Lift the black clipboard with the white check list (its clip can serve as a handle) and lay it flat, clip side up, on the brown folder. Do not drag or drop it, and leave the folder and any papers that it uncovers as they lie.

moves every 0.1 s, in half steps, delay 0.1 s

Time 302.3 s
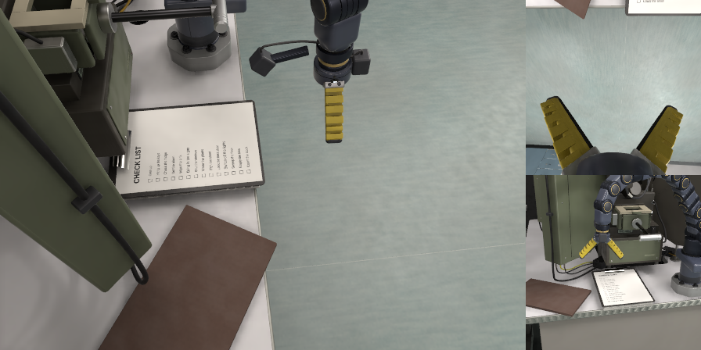C560 R523616347508600496499504600088e497549389

hold
R501502506502496503500
R505506513504490507494
R509510520509484511500
R511514526511480514496
R512516532513474518500
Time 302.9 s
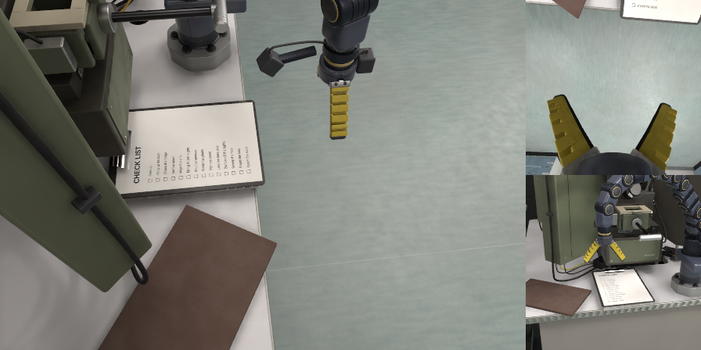C560 R524618351502600501490499600080e499550389

R514516536514472520495
R515518538515472521500
R514520536515474521495
R515518538515472521500
R516516535514472520495
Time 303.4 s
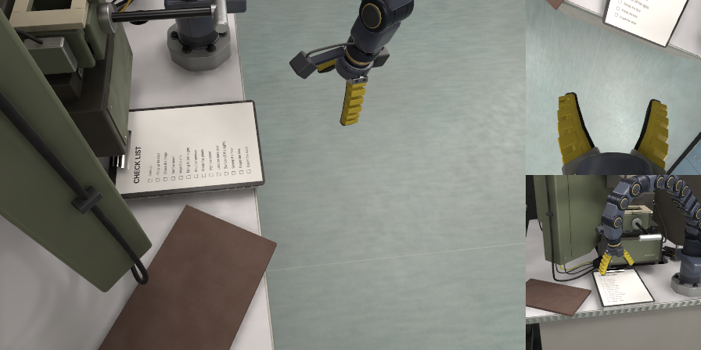C560 R528623361481597512467482593072e510556389

R514518536514472520500
R514518536514472520494
R514516536514474520500
R512520537515474521495
R510522533515472521500e542534517
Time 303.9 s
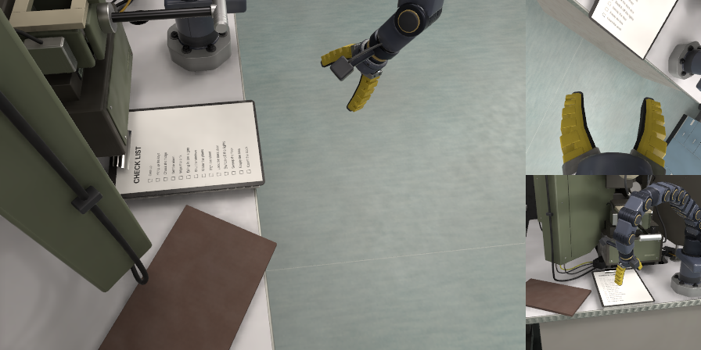C560 R532628371459590518450462578061e521564392

R508522533513472522494e545530522
R504526530512474521500e544532523
R500532528515472521494e541536522
R494534525515472521500e539538523
R490534522513474522494e535538524
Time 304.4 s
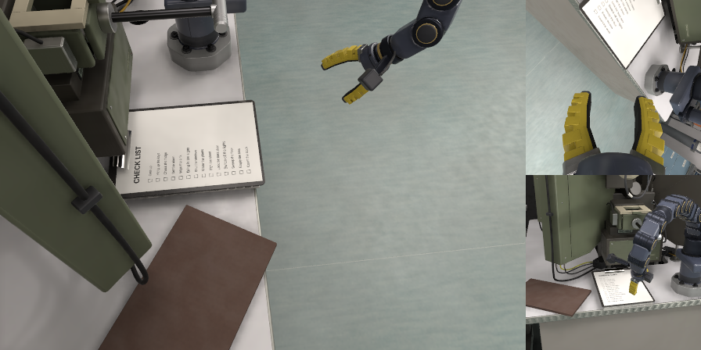C560 R533635379438577515442441556052e532573397

R486538520513474522500e531542521
R483544519513474522494
R477546516513474522500
R473548514513474522494
R469552511512474525500
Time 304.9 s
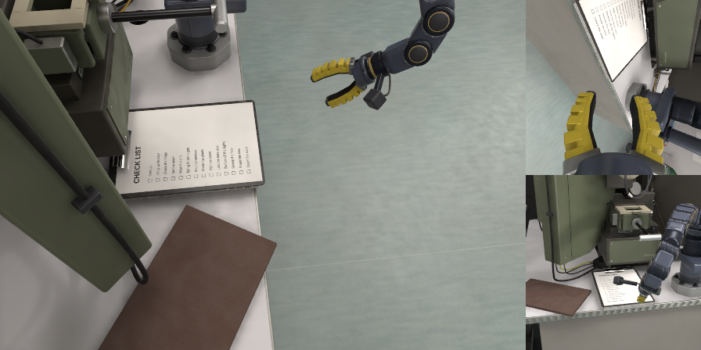C560 R529647384420560506445423533040e540585403

R468556509511474523494
R466556509513474522500
R466556509513474522494
R460558507512476525500
R456562505512474525495
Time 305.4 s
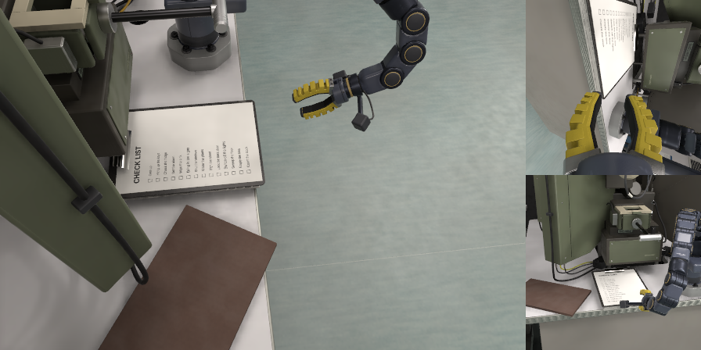C560 R520662387409541491459410510031e544601407

R451564499512476521500
R443566494512480516497
R448554491507484512500
R461540493505490509500
R478522494
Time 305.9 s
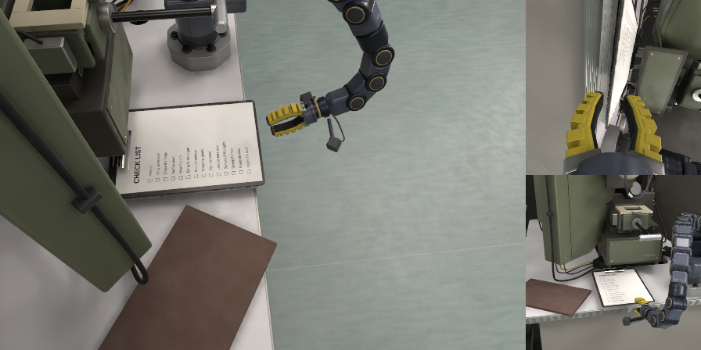C560 R506679386406526477474404495027e542620409

hold
hold
hold
hold
R497500499500498500500
R493500500
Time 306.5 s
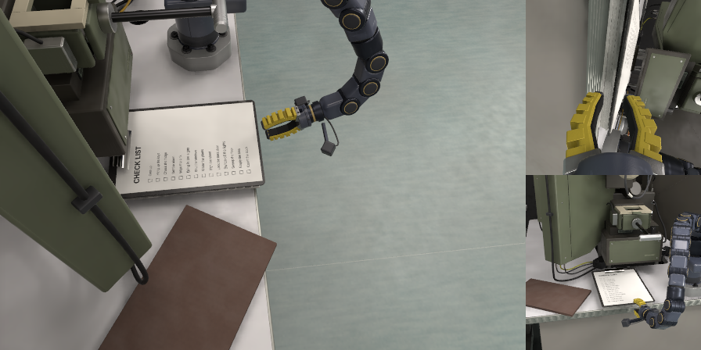C560 R504680385406526476475403494027e541622408

R489500497
R489500497
R489500497
R491500496502500499500
R491500496
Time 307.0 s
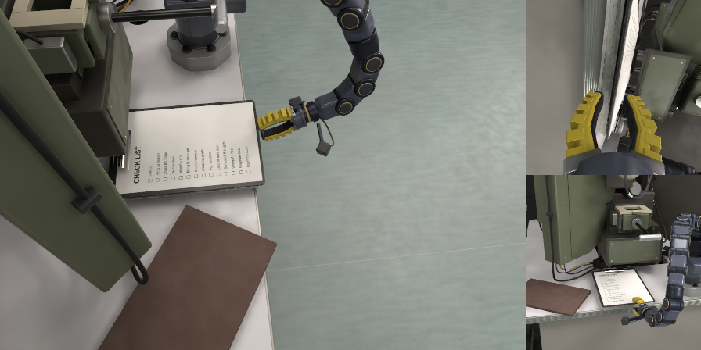C560 R501680385406526476475403494027e540622408

R490502499
R490502499
R492500498
R492498498
R492500498
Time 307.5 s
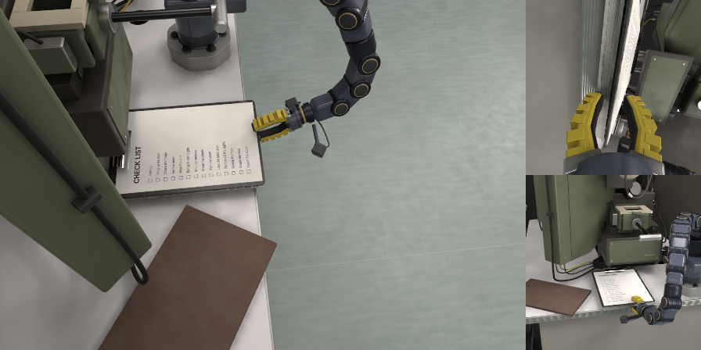C560 R499680384407526476475404493027e539621407

R492500498
R495500499
R500500500
hold
hold
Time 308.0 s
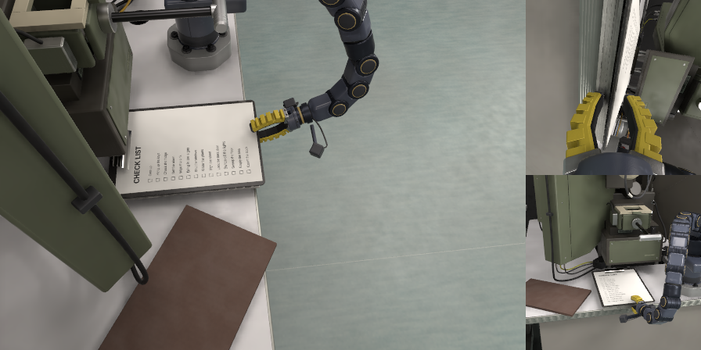C560 R498681384407526476475404493027e538621406

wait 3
R503498501
R505498501500500500473
R505498501
hold
hold
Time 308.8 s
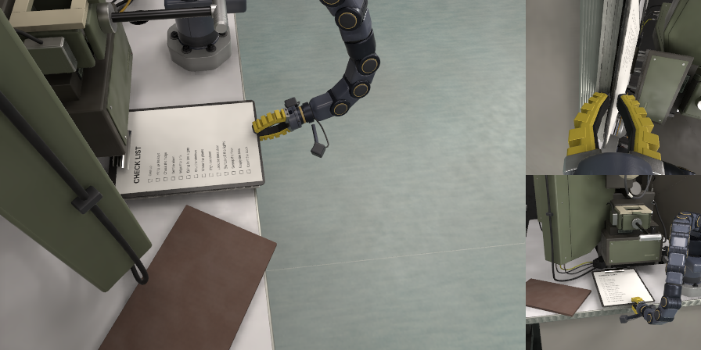C560 R499680384407526476475404493004e539621407

R501500502
R506500503
R515500505
R519502505
R519504505
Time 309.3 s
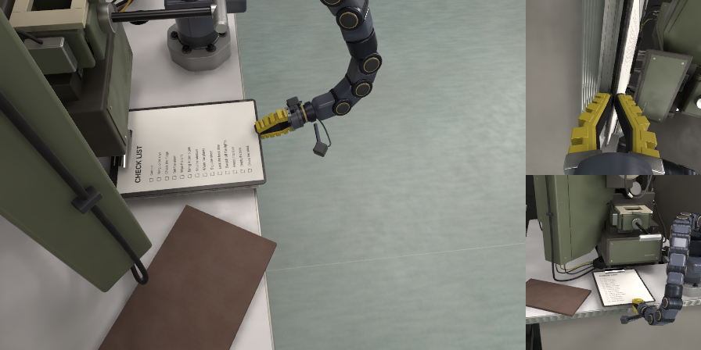C560 R500680385406526476475403493000e539621407

R513504502
R504502500500500500514
R502500499500500500510
R500500500
hold
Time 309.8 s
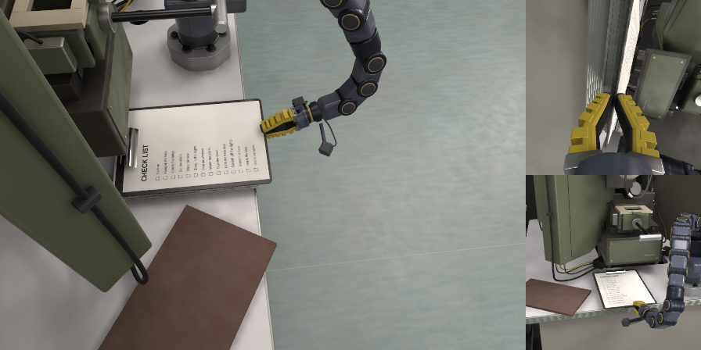C560 R503681385406526476475403494000e540623408

hold
hold
hold
hold
R497500499
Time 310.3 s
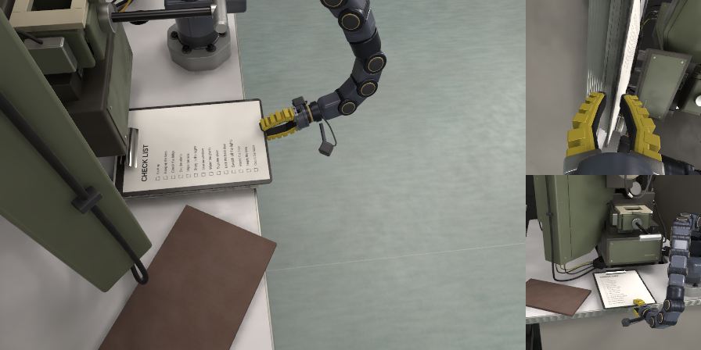C560 R503681385406526476475403493019e540622408

R485500495
R472500491
R480500493
hold
R500500500
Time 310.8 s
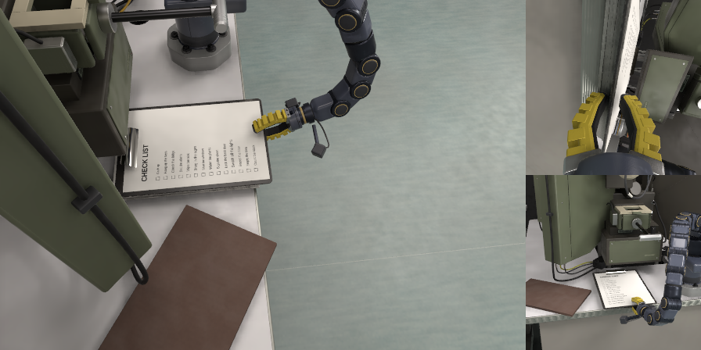C560 R499681384406526476475403493018e539622407

R498500501500500500482
hold
hold
hold
hold
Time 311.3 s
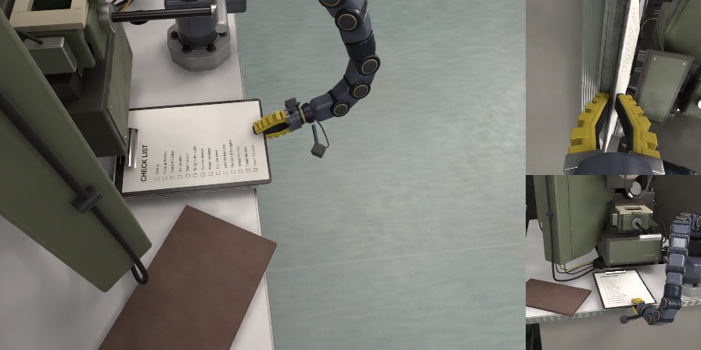C560 R499681384406526476475403493002e539622407

R500500500
hold
hold
R500490500499500505500
R499480498497500511500
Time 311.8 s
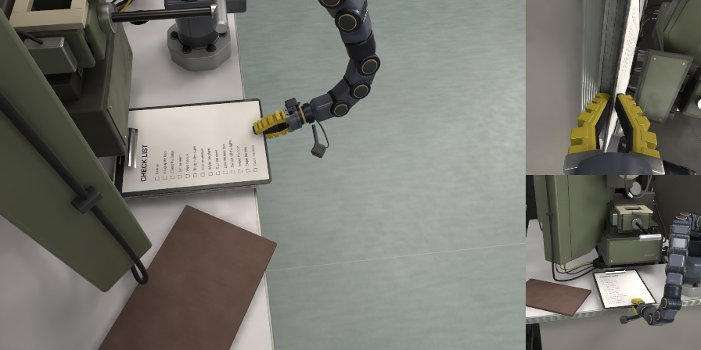C560 R499680384406525476476403494001e539622407

R499470498496500516500
R497460499494500522500
R496450498493498527500
R494446497493498527500e512496509
R492444498494500525500e511490507
